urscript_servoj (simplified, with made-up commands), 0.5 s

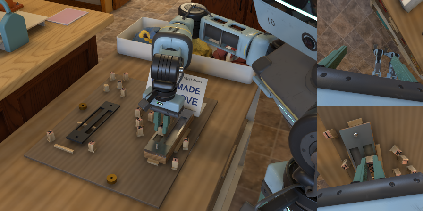R joints 131 63 -96 128 -90 88 13, 426 -273 70, 3 -2 -100, 78 -62 4, 15. L joints 161 59 -86 108 121 -116 57, 414 308 329, 0 0 -100, 0 -100 0, 110. Torso joints 277. Base. Camera 630 496 737, -20 -78 -59, -97 23 2
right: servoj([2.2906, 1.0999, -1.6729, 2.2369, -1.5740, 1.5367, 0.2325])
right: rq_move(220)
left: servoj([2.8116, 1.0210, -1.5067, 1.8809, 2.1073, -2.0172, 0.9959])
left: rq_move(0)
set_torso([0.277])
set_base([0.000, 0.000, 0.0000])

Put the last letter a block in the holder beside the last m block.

right: servoj([2.2765, 1.1073, -1.6762, 2.2142, -1.5496, 1.5304, 0.2015])
right: rq_move(233)
set_base([0.000, 0.000, -0.0002])
